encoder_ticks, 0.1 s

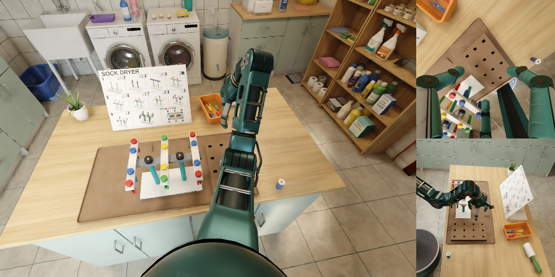R joints 9 56 85 27 -107 154, 628 -41 1128, 0 0 -100, -84 -55 0, 89, tips 0 -53 152, 46 26 153, -45 26 152. Torso joints 701. Base. Head 5 49. Camera 108 6 1594, 66 5 -75, 8 -100 0
2154,2690,3011,2357,828,3798,89,0,-53,152,46,26,153,-45,26,152,701,0,0,2048,2100,2604

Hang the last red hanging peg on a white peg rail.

done
